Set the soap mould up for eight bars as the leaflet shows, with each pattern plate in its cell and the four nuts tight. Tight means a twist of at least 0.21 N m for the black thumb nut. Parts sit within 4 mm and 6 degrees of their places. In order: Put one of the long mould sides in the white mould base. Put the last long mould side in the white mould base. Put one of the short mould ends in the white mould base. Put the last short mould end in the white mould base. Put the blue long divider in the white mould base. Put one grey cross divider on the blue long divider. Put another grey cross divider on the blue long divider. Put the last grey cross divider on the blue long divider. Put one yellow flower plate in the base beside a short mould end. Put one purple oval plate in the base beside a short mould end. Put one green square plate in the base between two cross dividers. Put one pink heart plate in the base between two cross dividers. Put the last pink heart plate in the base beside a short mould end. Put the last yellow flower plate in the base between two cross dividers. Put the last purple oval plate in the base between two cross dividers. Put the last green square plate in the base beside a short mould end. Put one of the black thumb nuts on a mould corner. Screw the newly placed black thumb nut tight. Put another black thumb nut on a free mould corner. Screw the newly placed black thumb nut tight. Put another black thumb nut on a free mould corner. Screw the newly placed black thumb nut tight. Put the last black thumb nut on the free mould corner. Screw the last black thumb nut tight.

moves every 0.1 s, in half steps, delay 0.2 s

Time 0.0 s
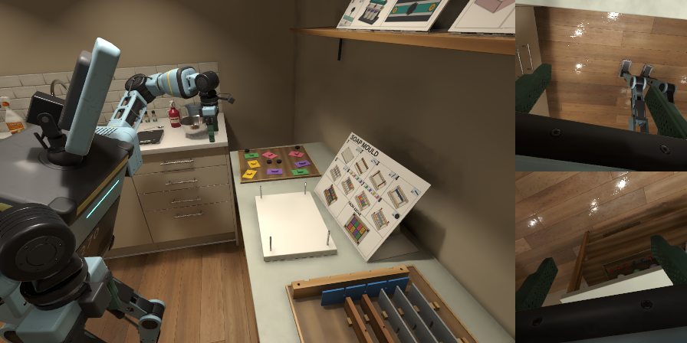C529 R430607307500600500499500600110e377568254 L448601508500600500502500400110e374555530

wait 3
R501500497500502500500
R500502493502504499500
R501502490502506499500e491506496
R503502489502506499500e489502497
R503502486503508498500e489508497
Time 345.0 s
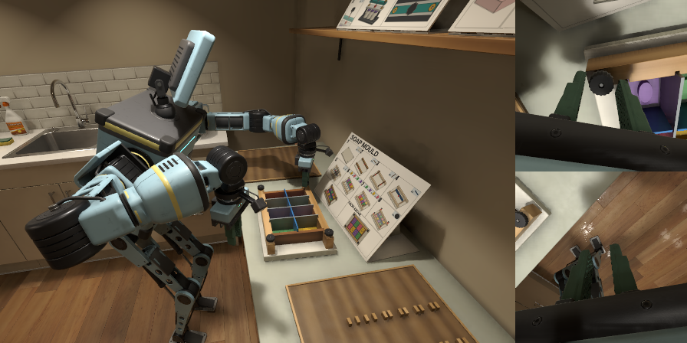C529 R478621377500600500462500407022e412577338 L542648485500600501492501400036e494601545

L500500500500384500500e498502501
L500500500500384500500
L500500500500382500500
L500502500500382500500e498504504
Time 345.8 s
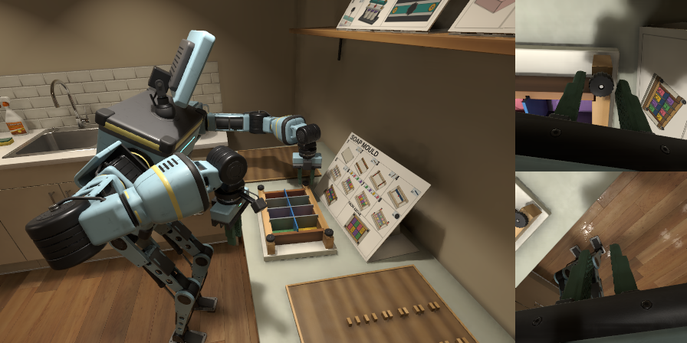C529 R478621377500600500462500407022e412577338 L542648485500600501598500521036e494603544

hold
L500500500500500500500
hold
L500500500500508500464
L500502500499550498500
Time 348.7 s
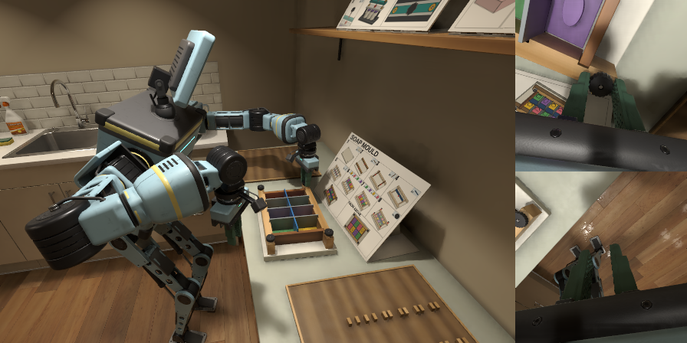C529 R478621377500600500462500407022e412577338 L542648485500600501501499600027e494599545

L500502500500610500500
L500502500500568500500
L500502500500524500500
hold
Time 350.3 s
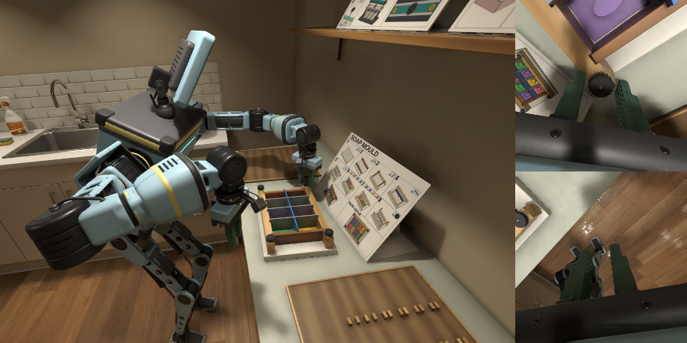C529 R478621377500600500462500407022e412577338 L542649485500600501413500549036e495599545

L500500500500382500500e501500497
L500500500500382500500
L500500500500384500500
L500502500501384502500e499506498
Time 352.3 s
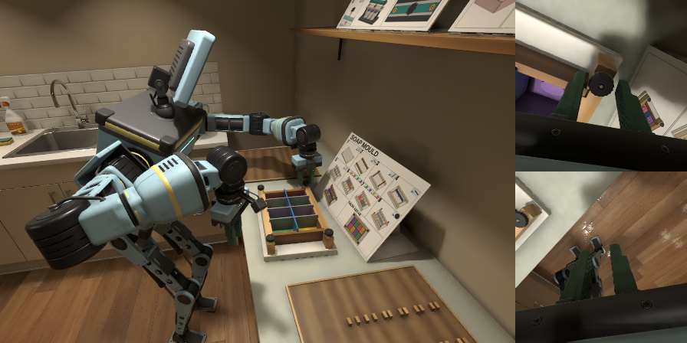C529 R478621377500600500462500407022e412577338 L542649485500600501595499531036e494604544

L500500500500550500500e501492502
L500498500500594500500
L498498501500612500500
L500498500500616500500e499492503
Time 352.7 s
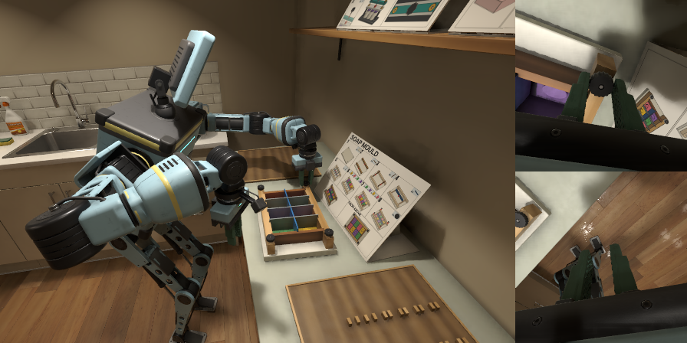C529 R478621377500600500462500407022e412577338 L542649485500600501600500506027e494603544

L500498500500618500500
L500498500500618500500
L500498500500616500500e499490503
L500498500500618500500
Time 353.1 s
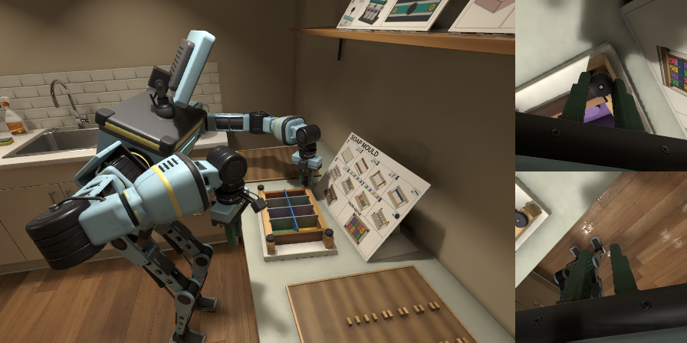C529 R478621377500600500462500407022e412577338 L542649485500600501568501426027e494602544

L500498500500618500500
L500498500500616500500
L500498500500616500500e499490503
L500498500500616500500
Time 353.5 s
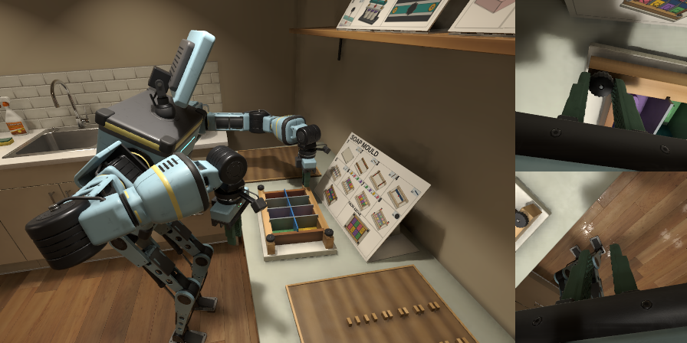C529 R478621377500600500462500407022e412577338 L542649485500600501485501401027e494601545

L500498500500618500500
L500498500500618500500
L500498500500618500500e500494500
L499498498500618500500
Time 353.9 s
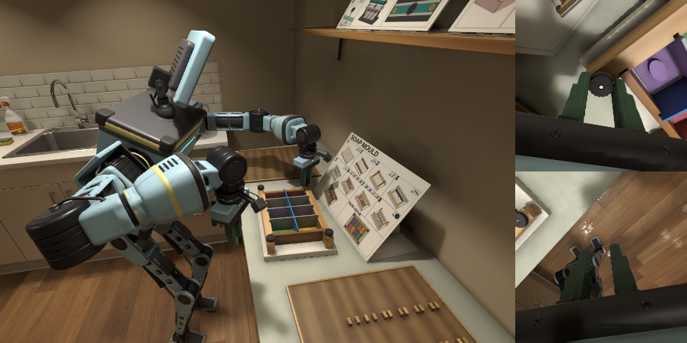C529 R478621377500600500462500407022e412577338 L542649485500600501409501459026e494600545

L499498498500616500500
L499498498498616501500e499494503
L499498498498618501500
L497498499500618500500
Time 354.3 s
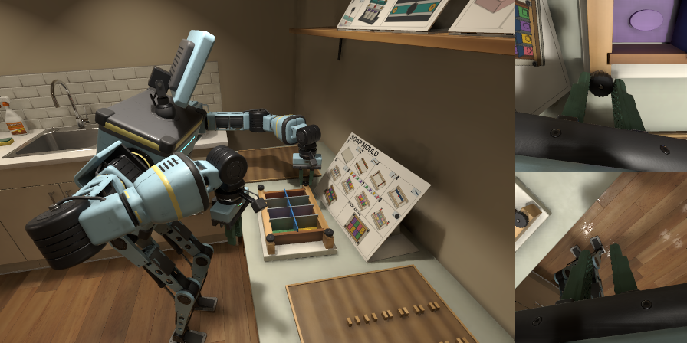C529 R478621377500600500462500407022e412577338 L542649485500600502406500535027e495599545

L497498499500618500500
L497498499500616500500e502494499
L497498499500616500500
L497498499500618500500
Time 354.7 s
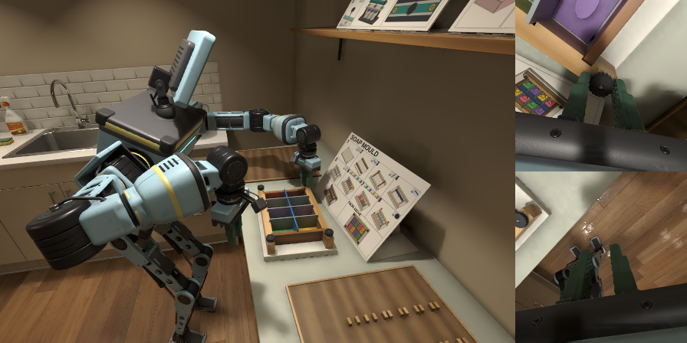C529 R478621377500600500462500407022e412577338 L542649485500600501468499595026e495599545

L497498499500618500500e499494503
L498498501500610500500
L498498501500568500500
L498498501500524500500
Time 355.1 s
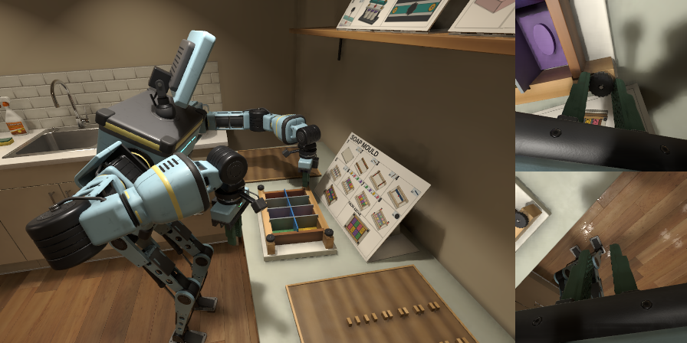C529 R478621377500600500462500407022e412577338 L542649485501600501561499580026e495598545

hold
hold
L498496501499450503515
L497494502499400503509
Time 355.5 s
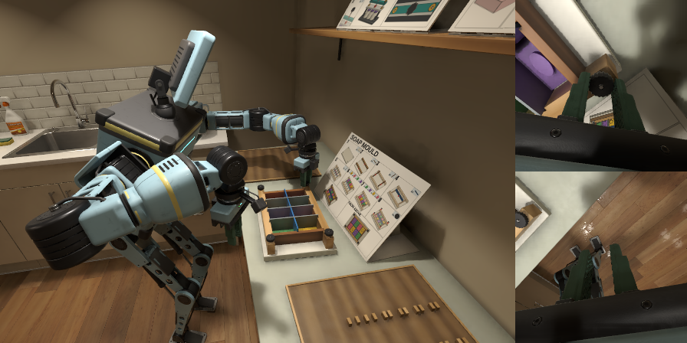C529 R478621377500600500462500407022e412577338 L542649485501600501569498573026e495598545

L498496501500382500500e499496503
L500500500500384500500
L500498500500384500500
L500502500500382500500e500502500
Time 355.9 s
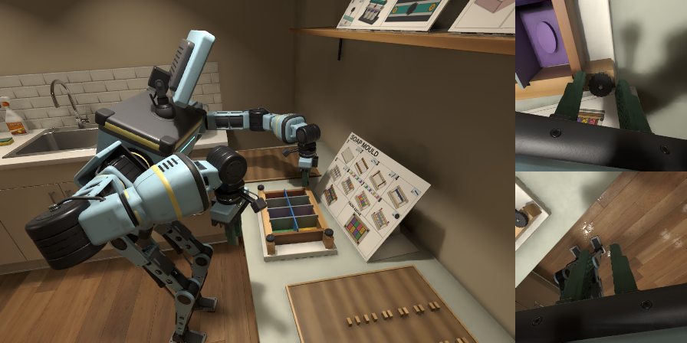C529 R478621377500600500462500407022e412577338 L542648485500600501495499600035e494598545

L500500500500382500500
L500498500500384500500
L500500500500384500500e499500503
L500500500500382500500
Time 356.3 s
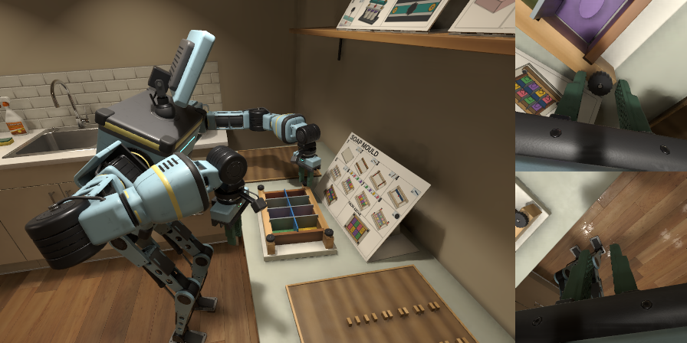C529 R478621377500600500462500407022e412577338 L541648485501600501419500559035e494599545

L500500500500384500500
L500500500500384500500
L500500500500384500500e501500497
L500500500500384500500
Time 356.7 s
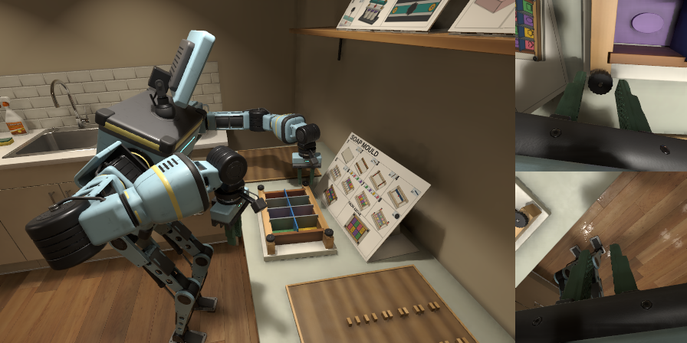C529 R478621377500600500462500407022e412577338 L541648485501600501401501485035e494600545

L500500500498382501500
L500502500498382501500e500502500
L500500500500384500500
L500498500500384500500
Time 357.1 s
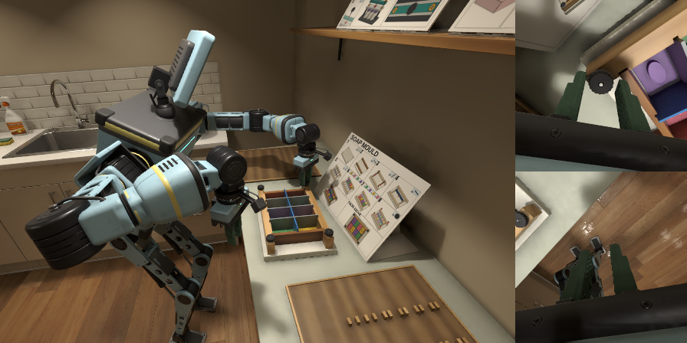C529 R478621377500600500462500407022e412577338 L541648485501600501450501414035e494600545

L500500500500382500500e501502497
L500500500500382500500
L500500500500384500500
L500502500500384500500e498504501
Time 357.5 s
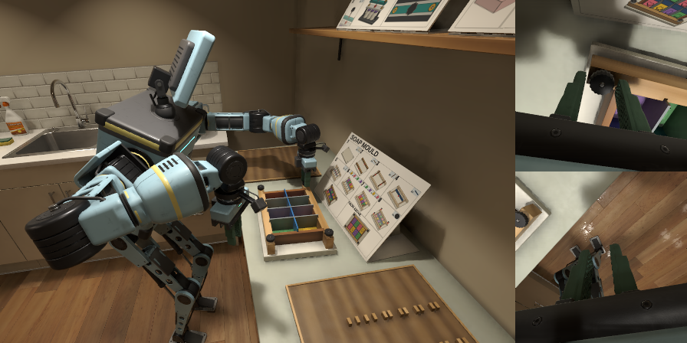C529 R478621377500600500462500407022e412577338 L542648485501600501546501411035e494601545

L500500500500382500500
L500500500500382500500
L500500500500384500500e500504500
L500500500500392500500
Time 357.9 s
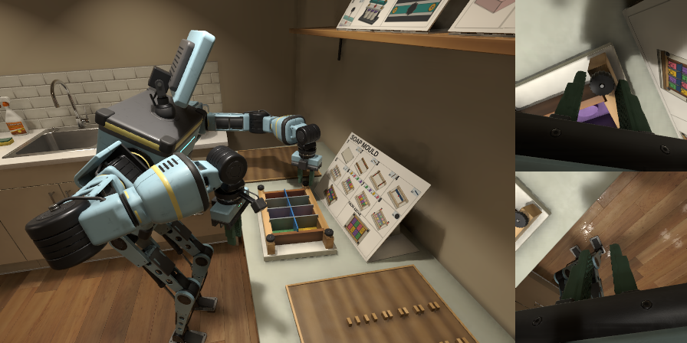C529 R478621377500600500462500407022e412577338 L541648485500600502595500469035e494602544

L501498502500432500500
L500500500500476500500
hold
hold
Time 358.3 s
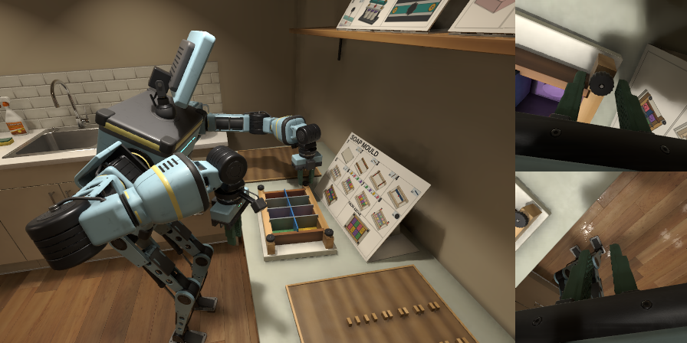C529 R478621377500600500462500407022e412577338 L541648485500600501595500531035e494603544

L500502500499548498464
L502504499497596499500e501494502
L503502501500612500500
L500502500500614500500
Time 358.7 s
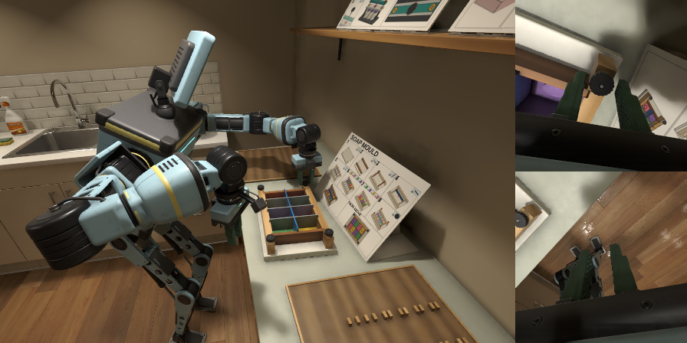C529 R478621377500600500462500407022e412577338 L542649485501600501600499507028e494602545

L500502500500612500500
L500502500500614500500e501492502
L500502500500614500500
L498502501500612500500
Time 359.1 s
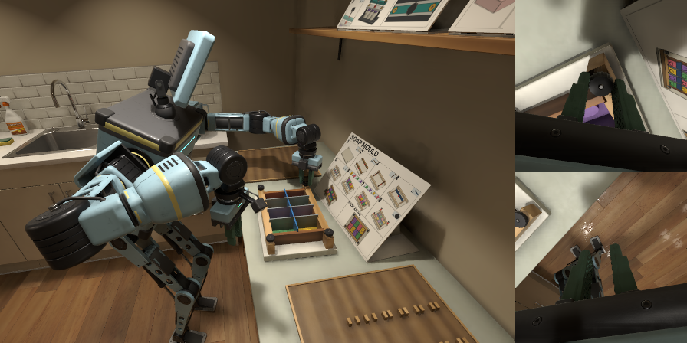C529 R478621377500600500462500407022e412577338 L542649485500600501570500429027e494601545

L498502501500612500500
L498502501500612500500e502494499
L498502501500614500500
L498502501500610500500
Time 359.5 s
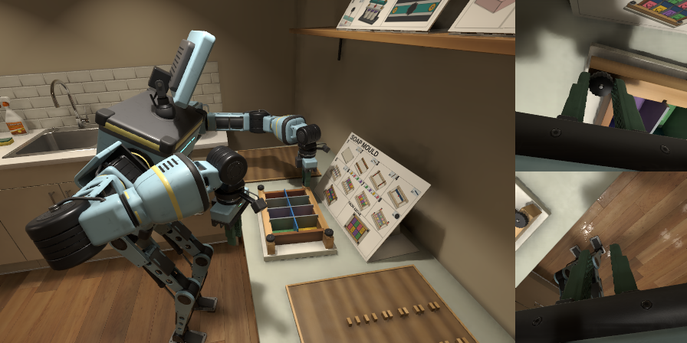C529 R478621377500600500462500407022e412577338 L542649485500600501492501400027e494600545

L498502501500588500500
L498502501500566500500
L498502501500554500500e502494499
L498502501501552502500
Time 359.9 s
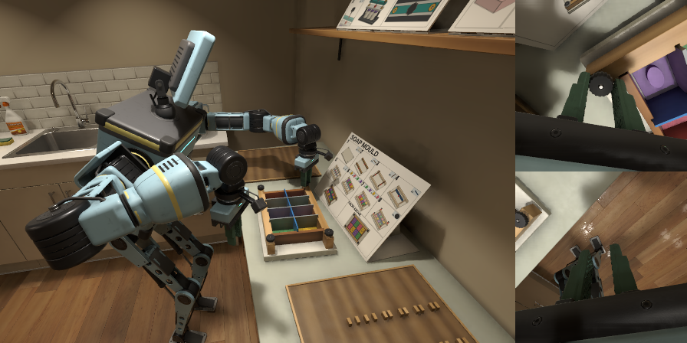C529 R478621377500600500462500407022e412577338 L542649485500600501428501431027e494600545

L498502501500554500500
L498502501500550500500
L500500500500500500500
hold
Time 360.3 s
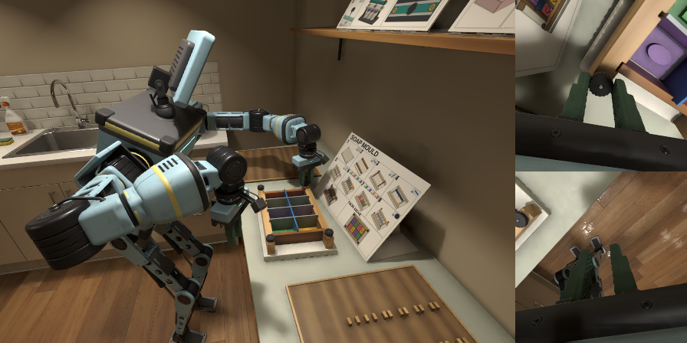C529 R478621377500600500462500407022e412577338 L542649485500600501405501468027e494600545

hold
hold
hold
L500500500500502500500
L500500500500522500500
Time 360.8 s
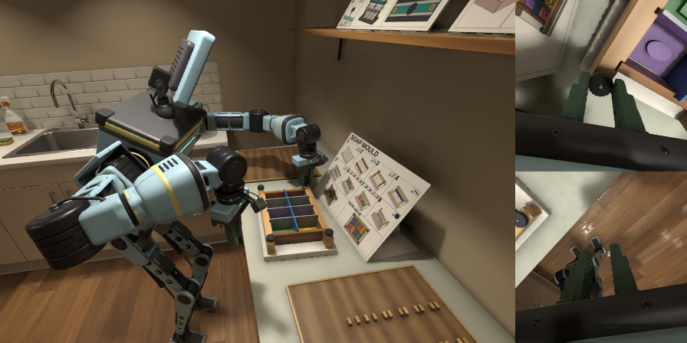C529 R478621377500600500462500407022e412577338 L542649485500600501408501460027e494600545

L500500500500542500500
L500500500500532500500
hold
hold
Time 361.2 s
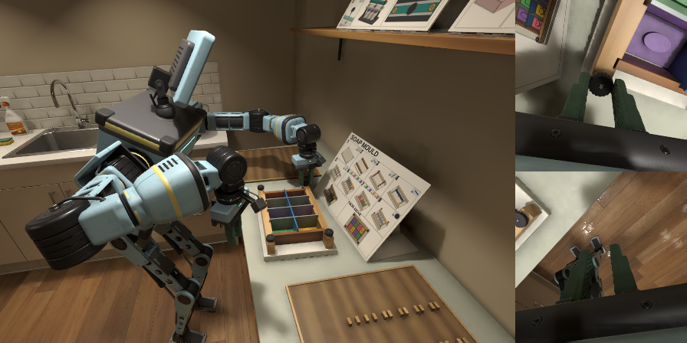C529 R478621377500600500462500407022e412577338 L542649485500600501402500479027e494600545

L500500500500502500514
L500500500500502500509
hold
hold
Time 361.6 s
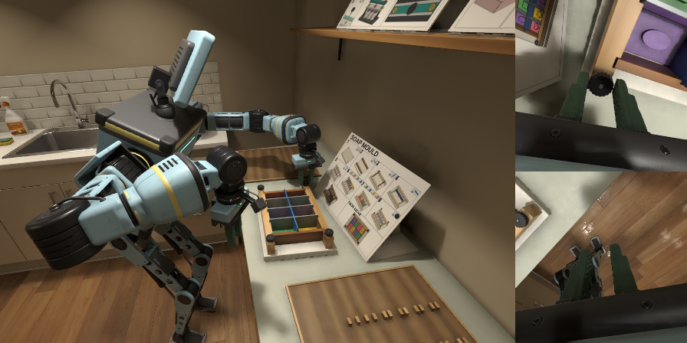C529 R478621377500600500462500407022e412577338 L542649485500600501402500480036e494600545

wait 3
L500498500
L500492500
L500468500
L494444499
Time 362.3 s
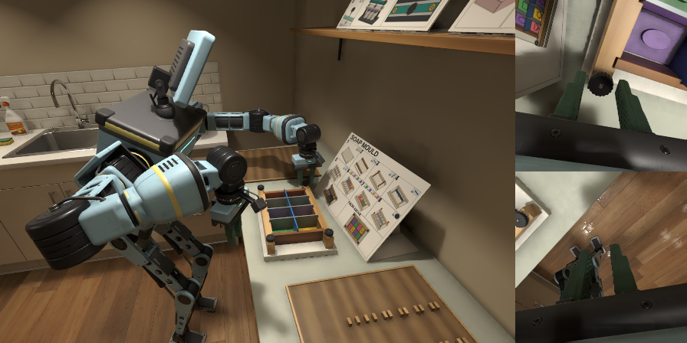C529 R478621377500600500462500407022e412577338 L542648485500600501402500480036e494600545

L465424493500498500500e501458509
L432416488500494500500e497456525
L407418482500494500500e495460526
L395428478501494502500e494450518
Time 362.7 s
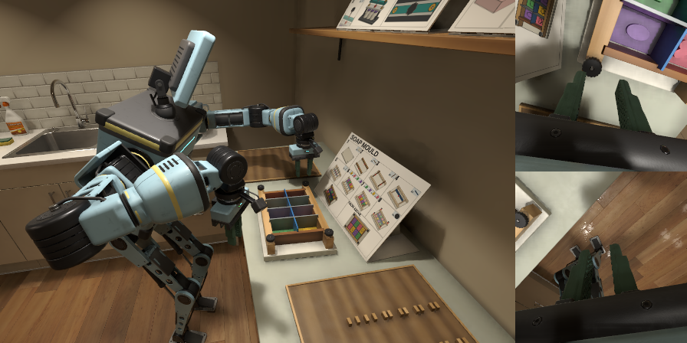C529 R478621377500600500462500407022e412577338 L534633483501600500402501478036e494592547

L392434477501492502500e493448511
L396438480499492503500e490438506
L416450486499494503500e489442505
L443468491
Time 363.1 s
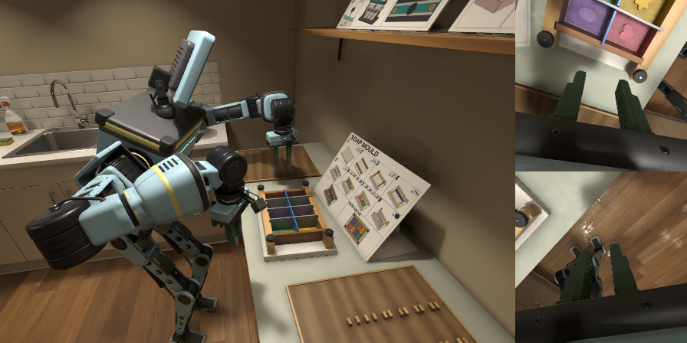C529 R478621377500600500462500407022e412577338 L509616477501600500404501472036e493580550

L470484493
hold
hold
L500500500500498500500
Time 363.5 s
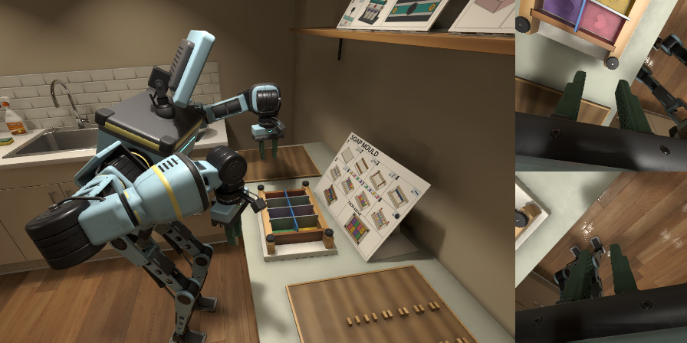C529 R478621377500600500462500407022e412577338 L504613476500600500404500471036e492576550

hold
L500500500500500500500
hold
hold
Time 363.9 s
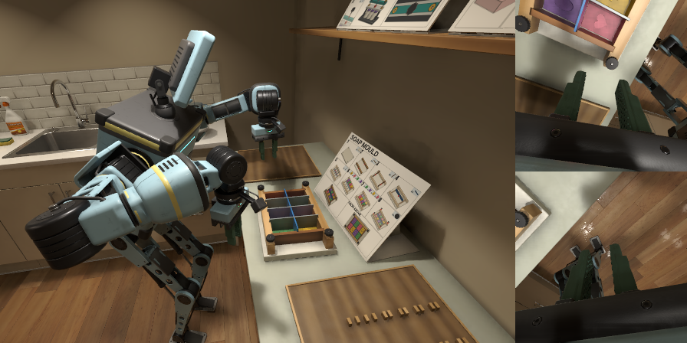C529 R478621377500600500462500407022e412577338 L504613476500600500404500471036e492576550

hold
hold
hold
hold
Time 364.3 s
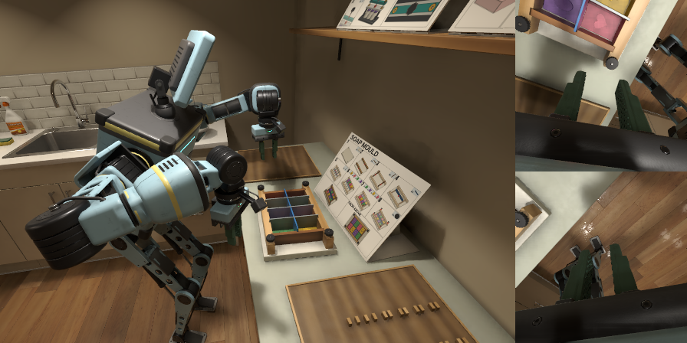C529 R478621377500600500462500407022e412577338 L504613476500600500404500471036e492576550

hold
hold
hold
hold
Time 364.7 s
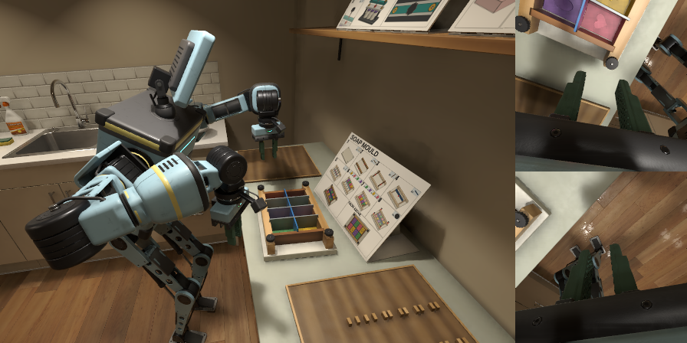C529 R478621377500600500462500407022e412577338 L504613476500600500404500471036e492576550

done
